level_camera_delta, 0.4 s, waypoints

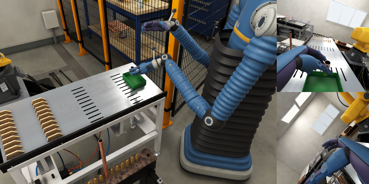R 103 453 1174, -10 -16 -98, -99 -4 11, 116, tips 15 -27 139, 23 111 142, 6 111 142, -11 111 137. L -42 765 1226, -72 50 47, 57 5 82, 20, tips 14 -21 145, 23 -56 142, 6 -56 142, -9 -36 58. Camera 1151, 0 62 79, 100 0 0

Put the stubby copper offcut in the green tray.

R500500500500500500500 L495506552500507500485t500490500i500506497m500506497r500500500
